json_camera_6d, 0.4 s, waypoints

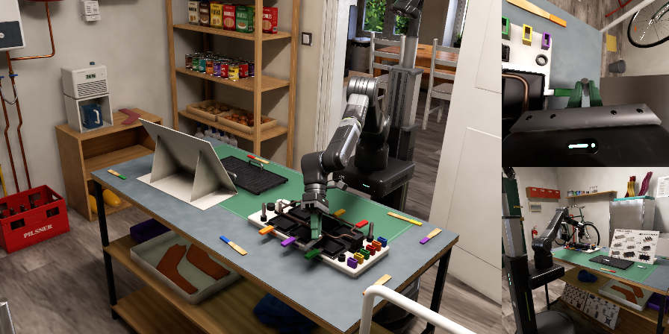R 194 205 1410, -3 95 -32, -46 -29 -84, 12. Base. Camera 875, 1 -92 -40
{"arm": {"position": [0.194, 0.205, 1.410], "rotation": [0.888, -0.120, -0.444, -0.459, -0.293, -0.839], "gripper": 0.012}, "base": [0.000, 0.000, 0.000]}

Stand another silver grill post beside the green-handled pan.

{"arm": {"position": [0.250, 0.199, 1.421], "rotation": [0.386, -0.464, -0.798, -0.912, -0.061, -0.406], "gripper": 0.000}, "base": [0.000, 0.000, 0.000]}
